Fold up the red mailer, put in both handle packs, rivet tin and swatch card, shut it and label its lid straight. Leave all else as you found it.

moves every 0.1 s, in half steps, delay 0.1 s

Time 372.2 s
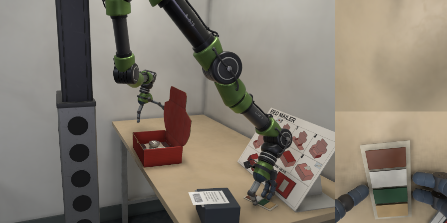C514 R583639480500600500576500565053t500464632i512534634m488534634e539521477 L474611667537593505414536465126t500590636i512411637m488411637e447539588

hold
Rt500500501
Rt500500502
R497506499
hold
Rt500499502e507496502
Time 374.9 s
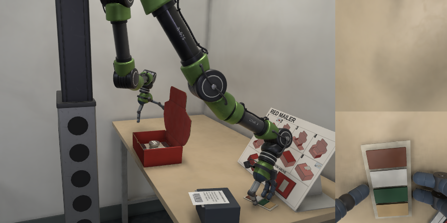C514 R583639480500600499576501565053t500464633i512535634m488534634e528534474 L474611667537593505414536465126t500590636i512411637m488411637e447545587

R497508497
hold
Rm500501501
hold
hold
Ri500501501m500502501
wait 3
Rt500505496i500495497m500496497
hold
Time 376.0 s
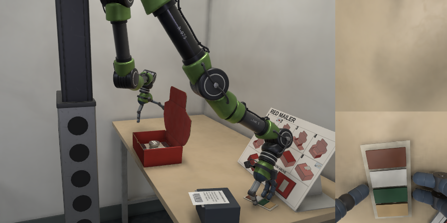C514 R583639480499600499576502565053t500464633i512534634m488534634e530533475 L474611667537593505414536465126t500590636i512411637m488411637e447545587

R495508497m500495497
Rt500504499i500497499m500496499
Rt500505500i500502500m500499500
hold
Rt500505500
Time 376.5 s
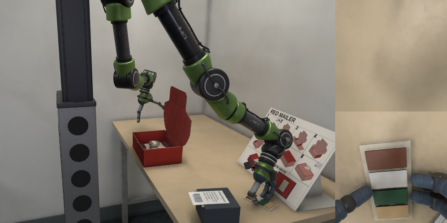C514 R583640480499600499576501565044t500470630i512532631m488531631e529533475 L474611667537593505414536465126t500590636i512411637m488411637e447545587

Rt500505500
Rt500505500m500501500
Rt500502499i500498499m500499499
Rt500503498i500497499m500497499
Ri500496499
Rt500504499m500496499
hold
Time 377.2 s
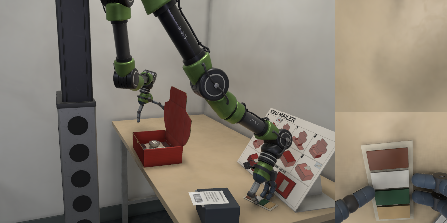C514 R583640480499600499576501565043t500472629i512532630m488532630e530533475 L474611667537593505414536465126t500590636i512411637m488411637e447545587

hold
R497498499
R497494499
R497488499
R497484499
R497480497
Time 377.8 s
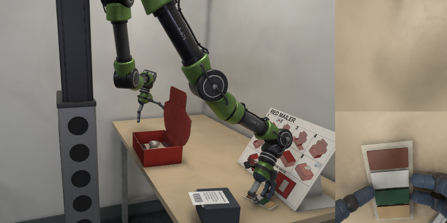C514 R583639480499600499576501565042t500472629i512532630m488531630e528534474 L474611667536593505414536465126t500590636i512411637m488411637e447545587

R497476497
R499476496
R497480499
R499486498
hold
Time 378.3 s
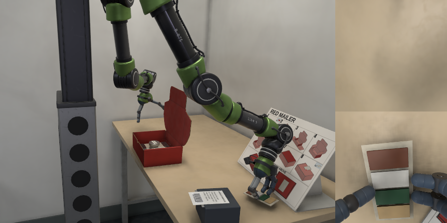C514 R583635480499600499576501565042t500472629i512532630m488531630e524537473 L474611667537593505414536465126t500590636i512411637m488411637e447545587

hold
hold
R497498499
R497488499e498492501 L499488498e501492502
R497474499e498476501 L499472498e501476502
R497460499e500460500 L499458498e501460502
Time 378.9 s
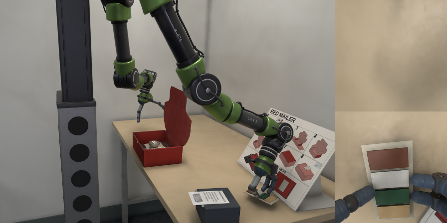C514 R583633480499600499576501565042t500472629i512532630m488531630e523536473 L474609667537593505414536465126t500590636i512411637m488411637e447544587

R497458499e503454501 L497458499e501456502
R497468499e503464501 L497468499e501466502
hold
R499494498
L499498498
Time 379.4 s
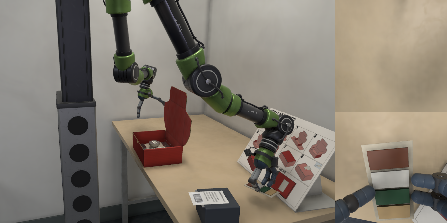C514 R583627480499600499576501565042t500472629i512532630m488531630e523530473 L474604667537593505414536465126t500590636i512411637m488411637e447538587

hold
Rt500505498
hold
R497496499501500497500
R497490499503496495500
R496482499503494491500
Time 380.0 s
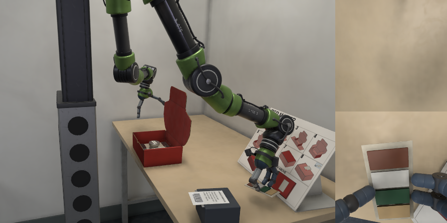C514 R583627480499600499576501565042t500472629i512532631m488532630e523530473 L474604667537593505414536465126t500590636i512411637m488411637e447538587

R494470500504492486500
R490464501507490483500
R488460502507488481500
R487460504507486481500
R485462507505484482500
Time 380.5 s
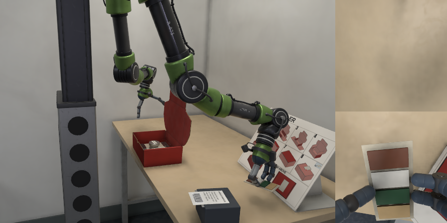C514 R582622480508600503571492570042t500472629i512532631m488532630e511535470 L474604667537593505414536465126t500590636i512411637m488411637e447538587

R487464511505482482500
R487466513503480484500
R486468515501478485500
R485468518500478485500
R485472519500480487500
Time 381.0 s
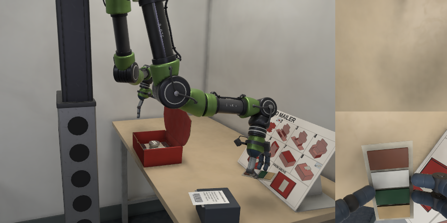C514 R580614483520598507560482578042t500472629i512532631m488532630e498539467 L474604667537593505414536465126t500590636i512411637m488411637e447538587

R488476516501482489500
R492484513501486491500
R494490508
hold
hold
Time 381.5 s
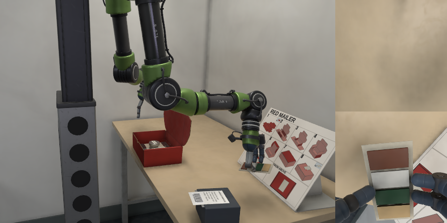C514 R578610486526596510549478584042t500472629i512532631m488532630e491540466 L474604667537593505414536465126t500590636i512411637m488411637e447538587

hold
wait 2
L501498496 B499501500
L503498495
L504498494 B498502500
L505498496 B497503500
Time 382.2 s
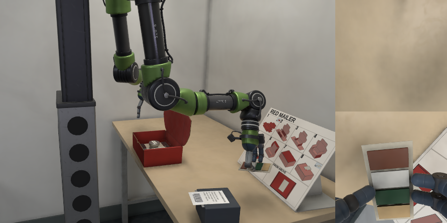C514 R577610487526596510548477585042t500472629i512532631m488532630e491540466 L474604667537593505414536465126t500590636i512411637m488411637e447538587

L506498494 B496504499
L508498493 B496504499
L510500493 B496504499
L512500492 B496504500
L514498491 B495505500
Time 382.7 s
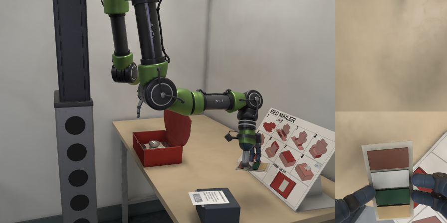C514 R575610488526596510549477584042t500472629i512532631m488532630e488540467 L474604667537593505413536465126t500590636i512411637m488411637e445538588

L516498491 B494506499
L518498490 B493507499
L517500488 B493507499
L517498488 B493507499
L519498488 B493508499
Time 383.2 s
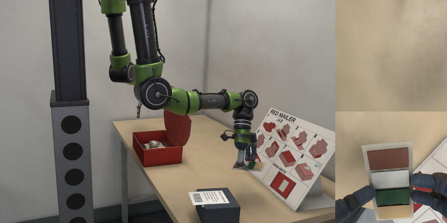C514 R570610489526596510549477584042t500472629i512532631m488532630e483540469 L473604667536593505413536465126t500590636i512411637m488411637e441538589

L523498486500498500500 B492508499
R499500498 L525498486 B491509499
L525498486 B491509499
L525498486 B491510499
L527498485 B490510499
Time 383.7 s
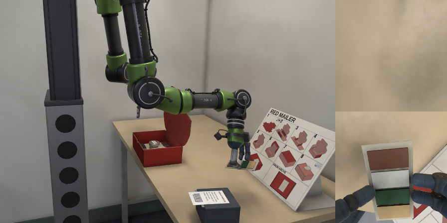C514 R565610491526596510549477584042t500472629i512532631m488532630e479540471 L473604667536593505413536465126t500590636i512411637m488411637e437538590

L529498485 B489510499
L529498485 B489510499
L531498484 B490511499
L532498483 B489512499
L532498483 B489512498
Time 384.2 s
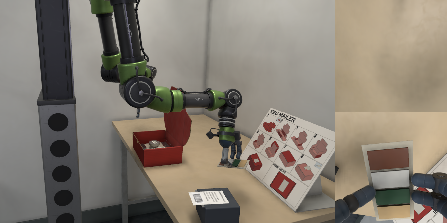C514 R558610494527596510549477584042t500472629i512532631m488532630e471540474 L473604667536593505413536465126t500590636i512411637m488411637e432538592

L532498483499498498500 B488512498
L532498481 B488512499
L534498481 B488512499
L534498481 B488512498
L536498480 B488512498
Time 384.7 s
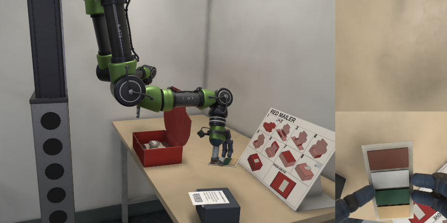C514 R549610497527596510550477584042t500472629i512532631m488532630e462540478 L473604667537593505414536465126t500590636i512411637m488411637e424538596

L536500480500500500500 B487513499
L536500480 B487513499
L536498482 B487513498
L534498483500498500500 B488513498
L536498480 B488513499
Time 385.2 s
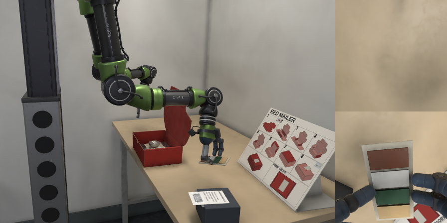C514 R542610500527596510550477583042t500472629i512532631m488532630e455540481 L473604667537593505413536465126t500590636i512411637m488411637e419538599

L536500480 B487513499
L538498480 B487513498
L536498480 B487513498
L536498480 B487513499
L536498480 B487513499
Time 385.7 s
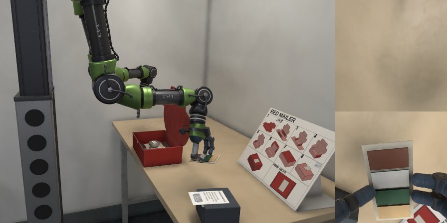C514 R532610504527596510551477583042t500472629i512532631m488532630e444540486 L473604667536593505413535465126t500590636i512411637m488411637e413538605

L536498480 B488513498
L534498483500498500500 B488512498
L534498483 B488512499
L534498483 B488512499
Ri500496499m500497500 L534498481 B488512499
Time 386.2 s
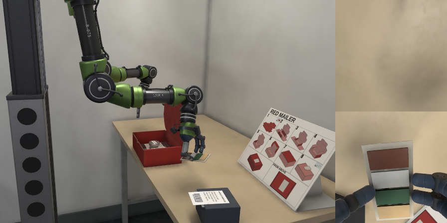C514 R524610507527596510551477583042t500472629i512532631m488532630e436540490 L473604667536593505413535465126t500590636i512411637m488411637e408537609

L532498481 B489512498
L530498482 B489512499
L531498484 B489511499
L531500484 B489510499
L529498485499498498500 B490510498
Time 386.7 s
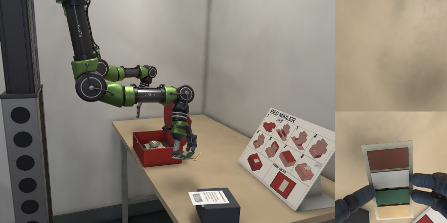C514 R516610511527596509552477583042t500472629i512532631m488532631e428540493 L473604667536593505413535465126t500590636i512411637m488411637e404536614

L528498483 B490510499
L527498485 B491510499
L527498485 B491510499
L525498486 B491509499
L523498486 B491508499
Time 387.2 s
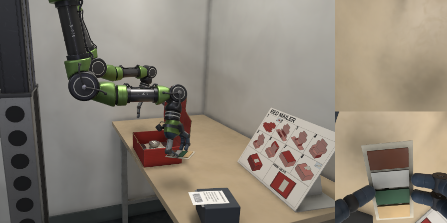C514 R510610513527596509552477582042t500472629i512532631m488532631e423540496 L473604667537593505414536464126t500590636i512411637m488411637e401535617

L521498487 B492508499
L521496487 B493508499
L520498489 B493507499
L518500490 B494506499
L516500491 B494506499
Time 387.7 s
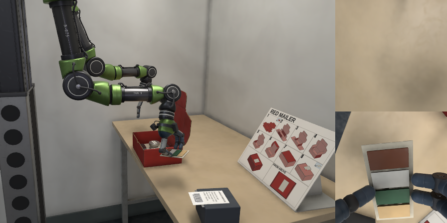C514 R505610515527596509552477582042t500472629i512532631m488532631e417540498 L473603667537593505414536465126t500590636i512411637m488411637e399534620

L514498491 B495506499
L512498492 B495505500
L510498493 B496504500
L510498493 B496504500
L510498493 B497504499
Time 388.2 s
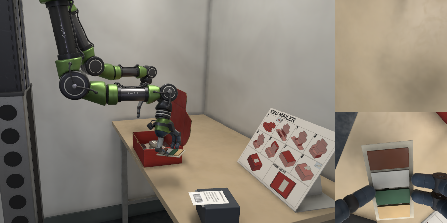C514 R501610517527596509552477582042t500472629i512532631m488532631e414540500 L473604667537593504414536465126t500590636i512411637m488411637e398534622

L508498493 B497503499
L505498496
L503498497500498500500 B498501500
hold
hold
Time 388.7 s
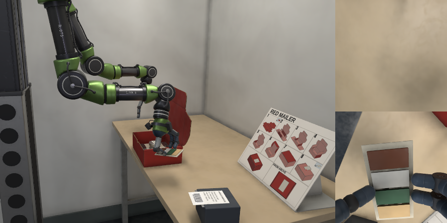C514 R500610517527596509553477582042t500472629i512532631m488532631e412540501 L474604667537593505414536465126t500590636i512411637m488411637e397533623

L499498498
hold
hold
R498496507498494501500 L497498499
R497494516497490499500
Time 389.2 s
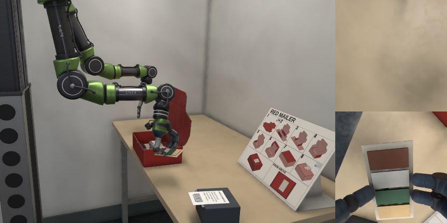C514 R500610517527596509553477582042t500472629i512532631m488532631e412540501 L474604667537593505414536464126t500590636i512411637m488411637e398533623

R495492529495482497500
R491492538493476498500
R491492545493472498500
R492490547493472498500
R491490549492472496500
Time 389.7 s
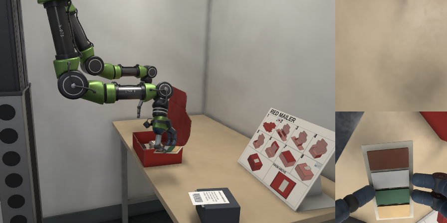C514 R499609524526596509540481590042t500472629i512532631m488532631e412540502 L474604667537593505414536464126t500590636i512411637m488411637e397533623

R491490549492472496500
R489492550491472497500
R489494550491472499500
R487496552492472501500
R487498552494470500500
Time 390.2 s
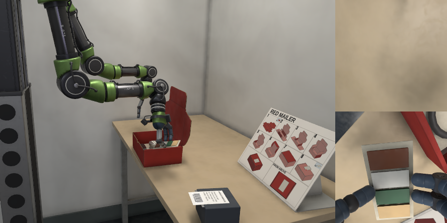C514 R497607533527596508523486596042t500472629i512532631m488532631e412540503 L474604667537593505414536464126t500590636i512411637m488411637e397533623

R487500552494470500500
R485500553494470500500
R486500555492472501500
R486500555492472501500
R487502557492472501500
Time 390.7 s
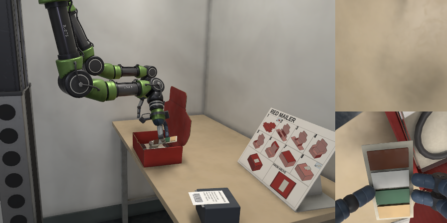C514 R495607545525597508502491600042t500472629i512532631m488532631e413539506 L474604667537593505414536464126t500590636i512411637m488411637e397533623

R485502559494472502500
R484504562492472502500
R484504568492472502500
R484512574494474506500
R485520578492476509500
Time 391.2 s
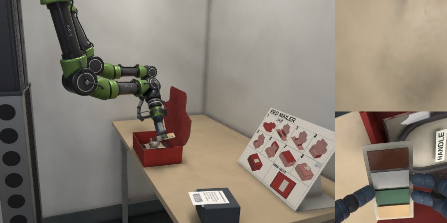C514 R492608558522597507482497598042t500472629i512532631m488532631e416538511 L474604667537593505414536464126t500590636i512411637m488411637e397533623

R488524569495482510500
R490520554495488510500
R493512530
R496504514
hold
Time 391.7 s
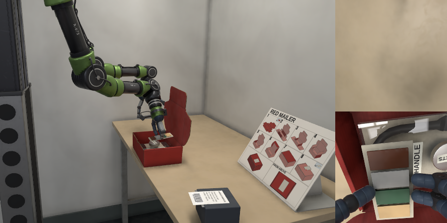C514 R490612571515599505470500596042t500473629i512532631m488532631e422535521 L474604667537593505414536464126t500590636i512411637m488411637e397533623

hold
hold
hold
R499510504499500503500
R499522509498500507500
